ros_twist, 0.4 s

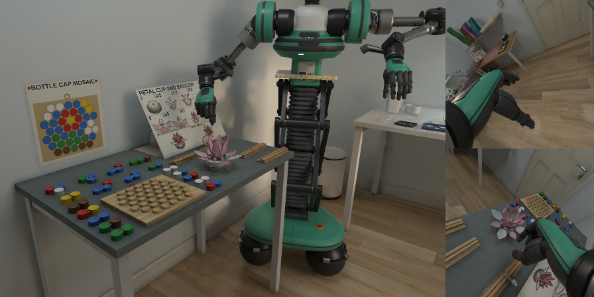R 438 -353 149, -2 18 -98, 100 3 -1, 11, tips 15 29 124, 15 65 125, 6 44 74, -10 40 66, -21 39 59. L 415 292 277, 14 0 -99, -99 -4 -14, 96, tips 15 12 123, 21 -106 124, 4 -106 125, -13 -107 122, -28 -104 102. Base. Camera 1694 -22 476, -92 -21 -32, -23 97 1

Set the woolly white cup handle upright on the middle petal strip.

right_twist: {linear: {x: -0.104, y: -0.127, z: -0.053}, angular: {x: 0.25, y: -0.11, z: -0.97}}
right_gripper: {position: 0.011}
right_thumb: {thumb_x: 0.000, thumb_y: 0.000, thumb_z: 0.000}
right_index: {index_x: 0.000, index_y: 0.000, index_z: 0.000}
right_middle: {middle_x: 0.000, middle_y: 0.000, middle_z: 0.000}
right_ring: {ring_x: 0.000, ring_y: 0.000, ring_z: 0.000}
right_little: {little_x: 0.000, little_y: 0.000, little_z: 0.000}
left_twist: {linear: {x: 0.000, y: 0.000, z: 0.000}, angular: {x: 0.00, y: 0.00, z: 0.00}}
left_gripper: {position: 0.096}
left_thumb: {thumb_x: 0.000, thumb_y: 0.000, thumb_z: 0.000}
left_index: {index_x: 0.000, index_y: 0.000, index_z: 0.000}
left_middle: {middle_x: 0.000, middle_y: 0.000, middle_z: 0.000}
left_ring: {ring_x: 0.000, ring_y: 0.000, ring_z: 0.000}
left_little: {little_x: 0.000, little_y: 0.000, little_z: 0.000}
cmd_vel: {linear: {x: 0.000, y: 0.000}, angular: {z: 0.000}}
